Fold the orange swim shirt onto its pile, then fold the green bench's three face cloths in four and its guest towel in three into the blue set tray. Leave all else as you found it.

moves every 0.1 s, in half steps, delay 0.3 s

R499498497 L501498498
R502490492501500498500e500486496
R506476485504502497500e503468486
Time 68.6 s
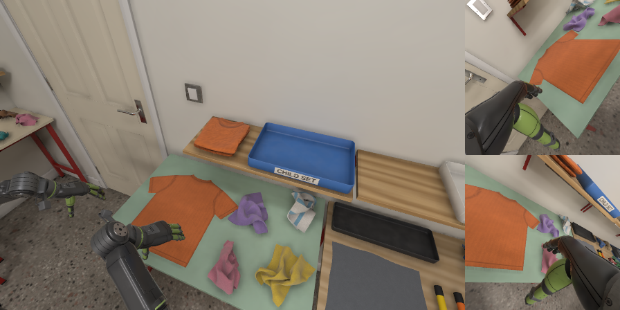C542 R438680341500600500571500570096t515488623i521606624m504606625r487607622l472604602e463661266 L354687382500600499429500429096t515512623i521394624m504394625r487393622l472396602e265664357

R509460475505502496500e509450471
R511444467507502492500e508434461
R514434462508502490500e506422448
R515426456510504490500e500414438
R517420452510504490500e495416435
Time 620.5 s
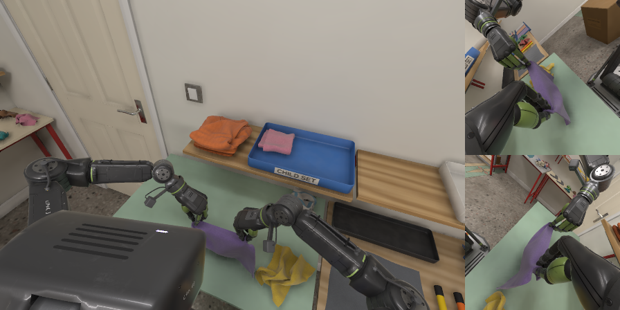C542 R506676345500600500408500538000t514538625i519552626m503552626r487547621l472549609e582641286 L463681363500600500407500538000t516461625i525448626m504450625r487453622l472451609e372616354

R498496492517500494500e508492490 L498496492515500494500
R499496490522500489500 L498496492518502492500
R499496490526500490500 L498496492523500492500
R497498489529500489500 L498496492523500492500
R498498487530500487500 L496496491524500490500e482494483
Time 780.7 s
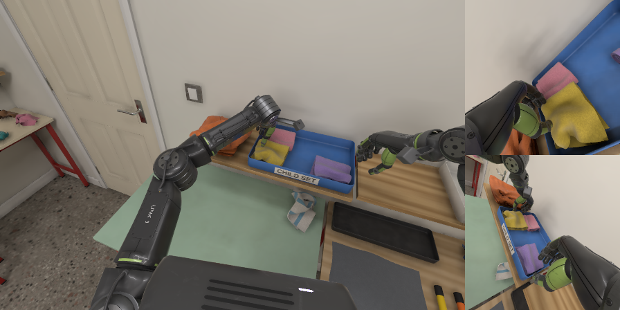C542 R587609362495599516470483594027t515526624i521568625m504568625r487569622l472571609e616608273 L527629417491599510462506408036t515479624i521428625m504428625r487427622l472426609e458604351

L498490495500500496500
hold
hold
L503498502501500498500t500497500i500502500m500502500r500502500l500503500
L510498508505500496500t500495500i500504500m500504500r500505500l500506500
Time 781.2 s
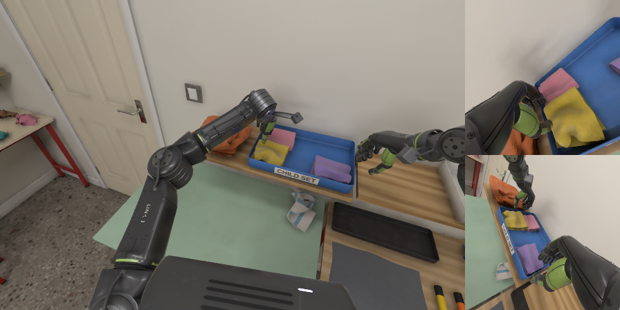C542 R587609362495599516470483594027t515526624i521568625m504568625r487569622l472571609e616608273 L527626417496599510462507408036t515479624i521428625m504428625r487427622l472426609e456603351

L516500513508500493500t500495500i500504500m500504500r500505500
L523500517510500490500t500495500i500505500m500504500r500505500l500504500
L527500522513502489500i500504500m500504500r500504500
L530500524514502487500t501497499i500501500m500501500
L529502526514500487500t501491498i500504499m500502500
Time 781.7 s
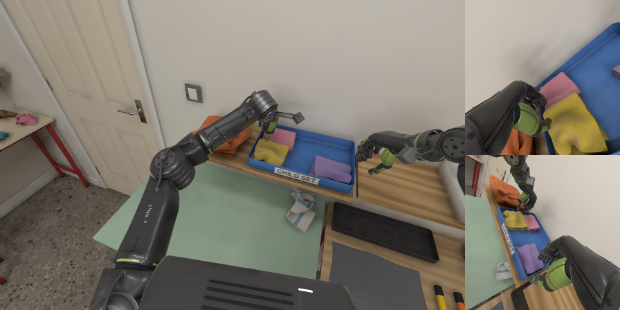C542 R587609362495599516470483594027t515526624i521568625m504568625r487569622l472571609e616608273 L531626420501599514462514408026t515473624i521433625m504432625r487432622l472432609e458604351

L529504526515500490500t500498500i500501500m500501500
L527508526516500493500t500494498i500504499m500502499
L527512526516500493500t500504501i500498500m500499500
L525514525515500494500t500504501i500499501m500501501
L523516524512500495500i500498501
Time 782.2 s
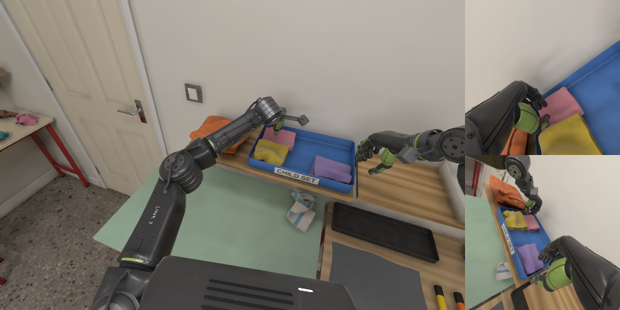C542 R587609362495599516470483594027t515526624i521568625m504568625r487569622l472571609e616608273 L541628429511595528464530412014t515466623i521438625m504435624r488435622l472433609e464608351

L515524518m500501500
L506528510
L501524503503500499500
L499518502
hold
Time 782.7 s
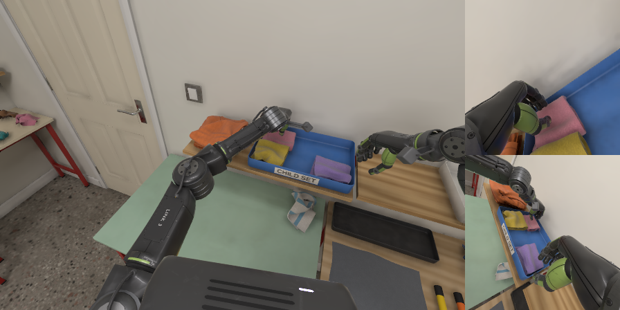C542 R587609362495599516470483594027t515526624i521568625m504568625r487569622l472571609e616608273 L546634434514593534465537414020t515470624i521436625m504436625r488435622l472433609e470612350

hold
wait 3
L495498497
hold
L496498495
L496498495
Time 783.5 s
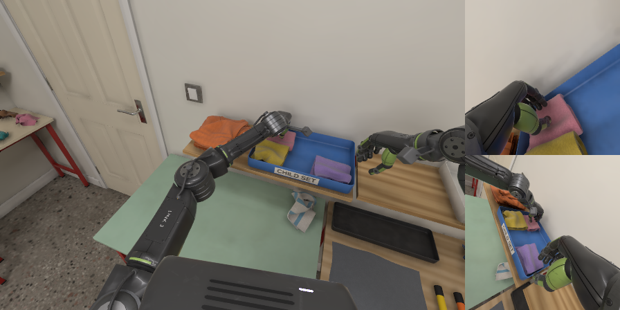C542 R587609362495599516470483594027t515526624i521568625m504568625r487569622l472571609e616608273 L547636434514593535465538414020t515470624i521436625m504436625r488435622l472433609e470613350

hold
hold
L497504498
L497508498
L497510498
